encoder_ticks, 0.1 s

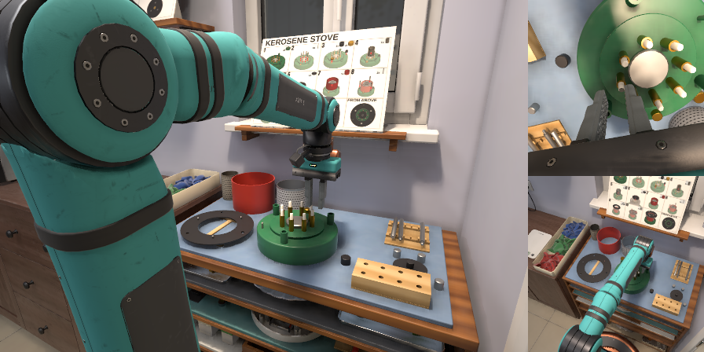R joints -10 -10 113 1 76 -1, 544 84 145, 0 1 -100, -18 98 1, 22. Camera -87 -268 449, 73 61 -31, 63 -78 -3
1939,1936,3337,2054,2916,2040,22

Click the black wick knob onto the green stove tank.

1991,1922,3340,2050,2926,2184,22
